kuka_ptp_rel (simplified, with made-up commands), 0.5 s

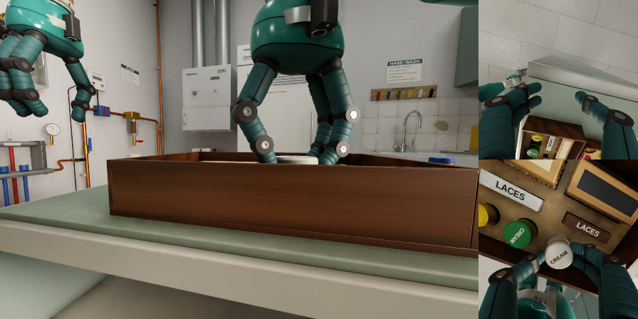R joints 125 63 -69 130 -70 91 0, 358 -94 929, 0 0 -100, 11 -99 0, 36, tips 0 -27 145, 12 26 146, -12 26 146. L joints 120 74 -62 99 -74 106 45, 508 226 996, 0 0 -100, 98 -19 0, 51, tips 0 35 146, 12 -33 147, -12 -33 147. Torso joints 357. Base. Camera 183 -13 943, 99 -14 -9, -14 -99 0

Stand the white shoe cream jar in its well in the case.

R: PTP_REL {A1 -0.66, A2 -0.52, A3 -0.48, A4 0.12, A5 -1.08, A6 -0.46, A7 0.31}
R: GRIP(21.0)
L: GRIP(51.7)
